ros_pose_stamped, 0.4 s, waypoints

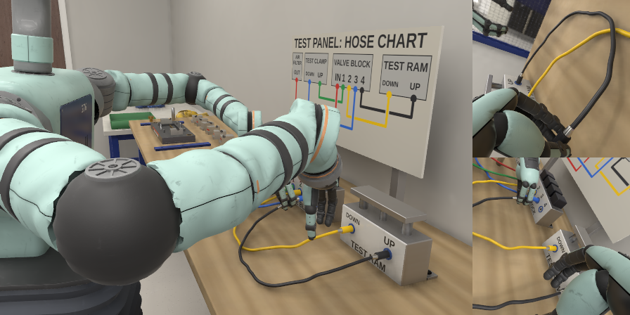R 519 -170 130, 0 0 -100, 60 80 0, 44, tips 13 11 104, 20 68 105, 5 67 105. L 524 97 58, 32 11 -94, -32 95 0, 8, tips 12 -27 105, 20 -47 106, 5 -47 106. Base. Camera 334 -733 411, 9 96 -27, 100 -9 0
right_pose: {position: {x: 0.5190, y: -0.1702, z: 0.1300}, orientation: {x: 0.316, y: 0.949, z: 0.001, w: 0.001}}
right_gripper: {position: 0.0444}
right_thumb: {thumb_x: 0.0127, thumb_y: 0.0105, thumb_z: 0.1043}
right_index: {index_x: 0.0201, index_y: 0.0676, index_z: 0.1054}
right_middle: {middle_x: 0.0054, middle_y: 0.0673, middle_z: 0.1052}
left_pose: {position: {x: 0.5237, y: 0.0968, z: 0.0577}, orientation: {x: -0.162, y: 0.972, z: 0.029, w: 0.170}}
left_gripper: {position: 0.0081}
left_thumb: {thumb_x: 0.0123, thumb_y: -0.0267, thumb_z: 0.1055}
left_index: {index_x: 0.0196, index_y: -0.0472, index_z: 0.1058}
left_middle: {middle_x: 0.0045, middle_y: -0.0475, middle_z: 0.1056}
base: {forward: 0.0000, left: 0.0000, turn_left: 0.000}

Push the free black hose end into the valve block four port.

right_pose: {position: {x: 0.5240, y: -0.1689, z: 0.1364}, orientation: {x: 0.281, y: 0.960, z: 0.001, w: 0.000}}
right_gripper: {position: 0.0443}
right_thumb: {thumb_x: 0.0126, thumb_y: 0.0101, thumb_z: 0.1044}
right_index: {index_x: 0.0199, index_y: 0.0680, index_z: 0.1053}
right_middle: {middle_x: 0.0053, middle_y: 0.0676, middle_z: 0.1050}
left_pose: {position: {x: 0.5354, y: 0.0997, z: 0.0492}, orientation: {x: -0.124, y: 0.979, z: 0.021, w: 0.163}}
left_gripper: {position: 0.0000}
left_thumb: {thumb_x: 0.0144, thumb_y: -0.0496, thumb_z: 0.0970}
left_index: {index_x: 0.0184, index_y: -0.0377, index_z: 0.1023}
left_middle: {middle_x: 0.0043, middle_y: -0.0377, middle_z: 0.1007}
